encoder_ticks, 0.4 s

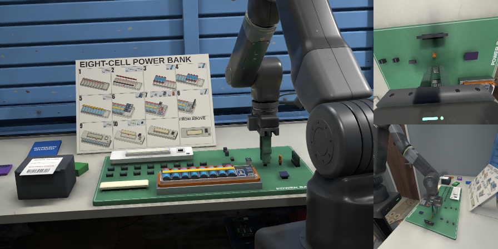R joints 2 48 88 0 43 -78, 558 -79 36, 0 0 -100, -97 23 0, 18. Torso joints 474. Camera -613 470 476, 93 -27 -26, -29 -96 -4
2066,2599,3053,2047,2540,1159,18,474

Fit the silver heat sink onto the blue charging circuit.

2066,2599,3054,2047,2540,1159,0,474
